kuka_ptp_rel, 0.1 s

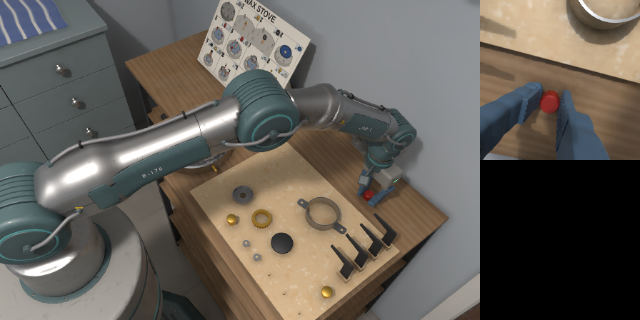R joints 22 73 51 0 55 -11, 712 -276 21, 0 0 -100, 19 98 0, 26. Torso joints 247. Camera 70 -460 893, 43 45 -78, 72 -69 -1

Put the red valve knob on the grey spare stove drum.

PTP_REL {A1 -0.30, A2 -1.60, A3 2.08, A4 0.00, A5 -0.48, A6 0.30}
GRIP(19.8)
